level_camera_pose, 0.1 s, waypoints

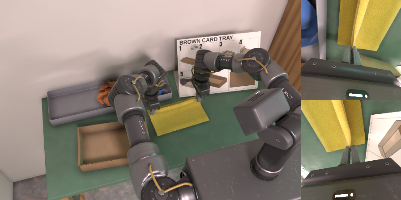R 216 1149 890, 1 100 -3, -30 3 95, 6. L -16 1150 816, 1 100 -3, 30 -4 -95, 6. Base. Camera 1203, -2 79 61, 100 2 0
R554787473501600497470503595006 L496787454501600497530496405006 B500500500

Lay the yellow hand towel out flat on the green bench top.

R553791475500600498470502595007 L495790456501600496529496404007
